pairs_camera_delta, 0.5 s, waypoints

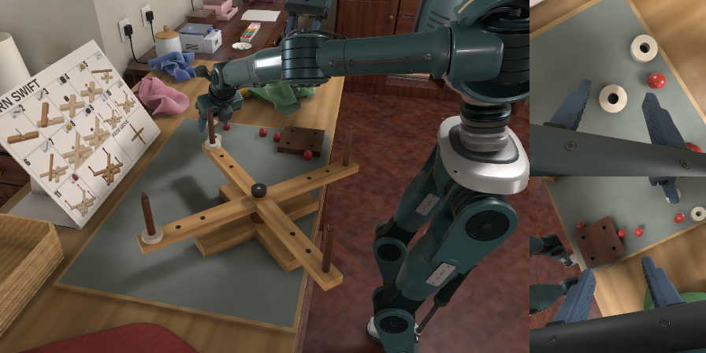R 91 -353 1138, -23 96 16, -90 -27 34, 54. L -141 -145 1180, -26 44 86, 85 -33 42, 60. Base. Camera 645, 0 -80 -59

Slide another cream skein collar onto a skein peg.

R: position x=+0 y=+0 z=+0 | L: position x=-3 y=+29 z=+21 rotation rx=+0.0 ry=-0.3 rz=+0.4 | base forward=+0 left=+0 turn_left=+0.0
